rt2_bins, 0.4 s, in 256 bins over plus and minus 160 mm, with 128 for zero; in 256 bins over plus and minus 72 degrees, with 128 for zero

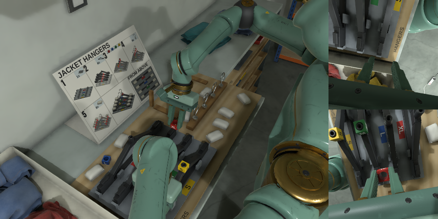R 445 37 150, -2 25 -97, 100 1 -1, 24. L 337 301 141, 0 0 -100, -100 1 0, 38. Base. Camera 132 580 807, 40 -60 -69, -84 -54 -1

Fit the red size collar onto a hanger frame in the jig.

0 179 188 146 128 127 127 254 128 128 128 128 128 128 166 128 128 128
